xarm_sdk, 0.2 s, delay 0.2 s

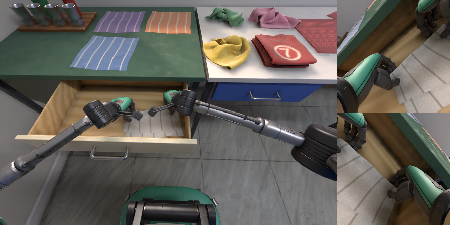R 525 17 650, 4 2 -100, 93 35 5, 27, tips 15 26 124, 21 68 125, 4 67 125, -13 66 122, -28 69 110. L 488 190 649, 4 0 -100, -100 3 -4, 26, tips 16 -26 124, 21 -67 126, 4 -67 125, -13 -66 122, -28 -68 110. Base. Camera 198 3 1152, 52 3 -85, 4 -100 -1
right.set_servo_cartesian([524.6, 16.7, 649.5, 177.2, -0.2, 110.8])
right.set_gripper_position(235)
right.move_thumb(15.2, 26.0, 124.2)
right.move_index(21.1, 67.8, 125.2)
right.move_middle(4.0, 67.2, 125.5)
right.move_ring(-12.8, 66.5, 122.0)
right.move_little(-28.0, 68.9, 109.6)
left.set_servo_cartesian([487.8, 189.9, 649.1, -177.7, 0.1, -91.9])
left.set_gripper_position(233)
left.move_thumb(15.5, -25.6, 124.0)
left.move_index(20.9, -66.7, 125.7)
left.move_middle(3.9, -67.1, 125.3)
left.move_ring(-12.8, -66.2, 121.6)
left.move_little(-27.6, -68.4, 109.5)
base.move(0.0, 0.0, 0.0)

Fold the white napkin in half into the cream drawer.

right.set_servo_cartesian([519.2, 14.7, 649.5, 177.1, -0.2, 110.7])
right.set_gripper_position(141)
right.move_thumb(14.8, 31.6, 124.3)
right.move_index(21.1, 62.2, 125.7)
right.move_middle(4.0, 61.9, 125.2)
right.move_ring(-12.8, 61.4, 121.9)
right.move_little(-28.0, 62.9, 109.6)
left.set_servo_cartesian([481.7, 190.1, 648.2, -177.6, 0.1, -91.9])
left.set_gripper_position(137)
left.move_thumb(15.4, -31.3, 124.3)
left.move_index(20.9, -60.0, 124.8)
left.move_middle(3.9, -61.3, 124.9)
left.move_ring(-12.8, -61.5, 121.6)
left.move_little(-27.6, -63.5, 109.5)
base.move(-0.1, 0.0, 0.0)
